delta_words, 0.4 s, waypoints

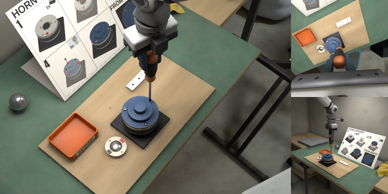R 16 762 583, 0 100 1, 85 -1 53, 29. Camera 1014, 1 84 54, 100 -1 0

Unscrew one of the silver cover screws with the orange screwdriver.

R up 5 away 1 cw 42 close 28
